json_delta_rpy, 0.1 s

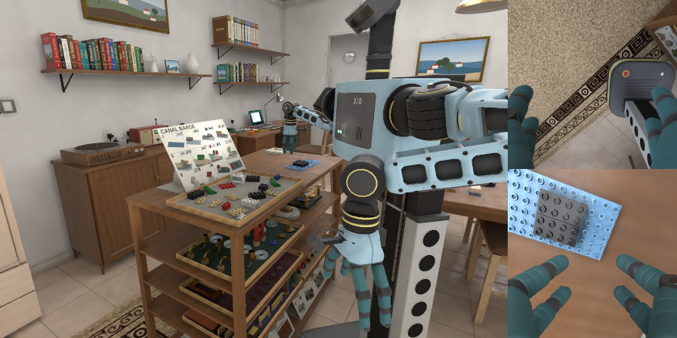R 62 -678 100, 1 -1 -100, 55 84 -1, 46, tips 18 -31 131, 19 31 131, -19 31 131, -19 -31 131. L 283 342 59, 0 0 -100, 0 -100 0, 112, tips 19 66 131, 19 -66 131, -19 -66 131, -19 66 131. Base. Camera 544 734 421, -19 -94 -27, -98 20 -2

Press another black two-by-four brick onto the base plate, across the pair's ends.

{"right": {"position": {"x": 8.5, "y": 7.0, "z": 0.7}, "rotation": {"roll": 0.4, "pitch": 0.0, "yaw": 3.9}}}
